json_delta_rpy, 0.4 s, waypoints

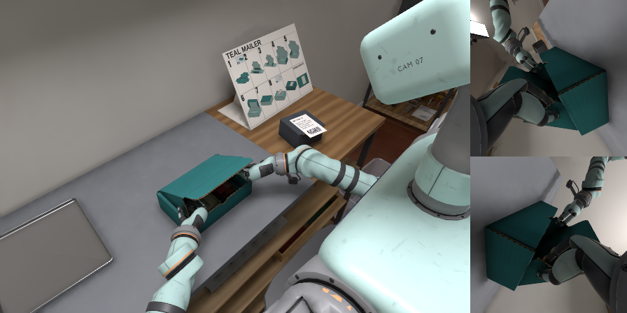R 461 -104 949, 94 9 -32, -6 99 12, 1, tips 12 24 105, 17 37 103, 4 39 102. L 459 90 945, 94 -12 -32, 9 99 -11, 1, tips 13 -28 104, 17 -40 104, 4 -42 103. Base. Camera 23 332 1575, 52 -51 -68, -70 -71 0

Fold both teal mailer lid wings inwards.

{"right": {"position": {"x": 0.3, "y": 0.7, "z": -0.7}, "rotation": {"roll": -0.1, "pitch": 0.0, "yaw": 0.1}, "grip": 0.23, "thumb": {"thumb_x": 0.5, "thumb_y": -8.1, "thumb_z": -0.8}, "index": {"index_x": -0.2, "index_y": 14.6, "index_z": 1.3}, "middle": {"middle_x": 0.0, "middle_y": 13.9, "middle_z": 1.5}}, "left": {"position": {"x": 1.1, "y": -0.1, "z": -1.0}, "rotation": {"roll": 0.1, "pitch": 0.1, "yaw": 0.0}, "grip": 0.22, "thumb": {"thumb_x": 0.6, "thumb_y": 9.2, "thumb_z": -0.5}, "index": {"index_x": -0.1, "index_y": -13.3, "index_z": 0.4}, "middle": {"middle_x": 0.0, "middle_y": -11.8, "middle_z": 1.0}}}
